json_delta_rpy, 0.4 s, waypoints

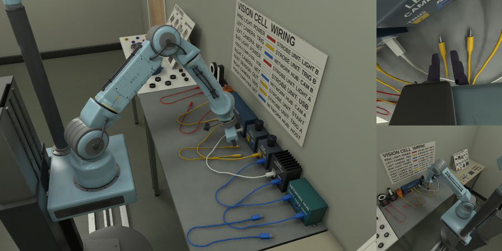R 617 42 41, 29 -7 -96, -25 -97 0, 20. Base. Camera 164 -847 863, 22 76 -61, 96 -29 -1

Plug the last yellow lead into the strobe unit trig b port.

{"arm": {"position": {"x": 6.2, "y": -1.1, "z": -25.0}, "rotation": {"roll": -0.2, "pitch": 0.4, "yaw": 0.0}}}
